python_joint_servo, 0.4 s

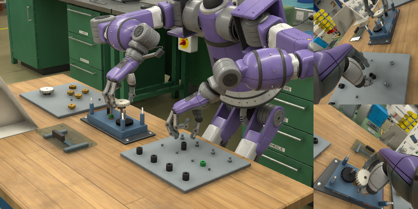R joints 109 20 -83 111 46 -97 89, 507 21 96, 0 1 -100, 100 -7 0, 49, tips 14 13 125, 24 77 126, 6 77 125, -10 42 56. L joints 92 81 -71 114 95 -48 -18, 467 281 62, 2 -3 -100, -71 71 -3, 32, tips 15 -23 125, 23 -69 125, 6 -71 125, -10 -40 66. Torso joints 404. Base. Camera 1408 1311 662, -59 -73 -34, -78 63 1
right.servo_j([1.907, 0.356, -1.449, 1.935, 0.803, -1.697, 1.558])
right.gripper.move(0.049)
right.move_thumb(0.014, 0.013, 0.125)
right.move_index(0.024, 0.077, 0.126)
right.move_middle(0.006, 0.077, 0.125)
right.move_ring(-0.010, 0.042, 0.056)
left.servo_j([1.609, 1.422, -1.241, 1.983, 1.661, -0.830, -0.312])
left.gripper.move(0.032)
left.move_thumb(0.015, -0.023, 0.125)
left.move_index(0.023, -0.069, 0.125)
left.move_middle(0.006, -0.071, 0.125)
left.move_ring(-0.010, -0.040, 0.066)
torso.move(0.404)
base.move(0.000, 0.000, 0.000)

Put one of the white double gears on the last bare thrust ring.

right.servo_j([1.901, 0.358, -1.474, 1.933, 0.789, -1.677, 1.571])
right.gripper.move(0.034)
right.move_thumb(0.016, 0.029, 0.123)
right.move_index(0.023, 0.069, 0.125)
right.move_middle(0.006, 0.069, 0.123)
right.move_ring(-0.010, 0.043, 0.056)
left.servo_j([1.608, 1.421, -1.242, 1.983, 1.661, -0.829, -0.312])
left.move_ring(-0.010, -0.041, 0.066)
